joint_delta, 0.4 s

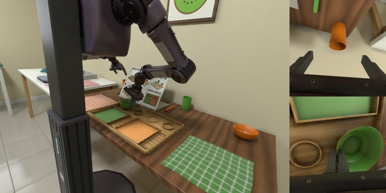R joints 39 22 -81 95 -58 -39 140, 324 54 46, 3 30 -95, 1 95 30, 3. L joints 8 43 8 82 -44 -41 60, 592 503 181, 62 16 -77, -25 97 -1, 110. Torso joints 843. Base. Camera -315 -597 415, 73 61 -31, 66 -75 7

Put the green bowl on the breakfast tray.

R497495495489501502497526 L500500501502498499501500 B500500500
